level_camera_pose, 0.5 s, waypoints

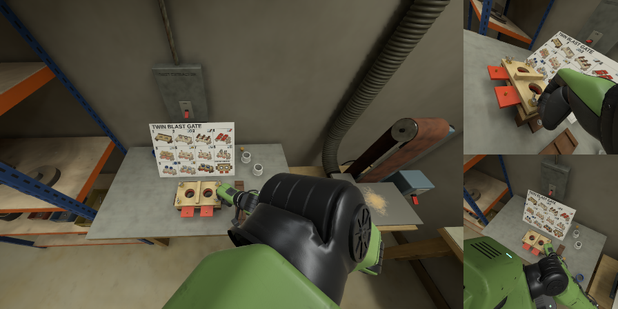R -50 686 283, -25 96 12, -67 -26 70, 0, tips 21 44 80, 16 52 126, 6 43 75, -10 40 66. Base. Head -49 52. Camera 778, 0 78 62, 100 0 0
R487672321475596512433474570000t500500500i500500500m500500500r500500500 B500500500 E500500

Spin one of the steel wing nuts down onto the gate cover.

R486671318474596513434473570000t501501501i501490497 B500500501
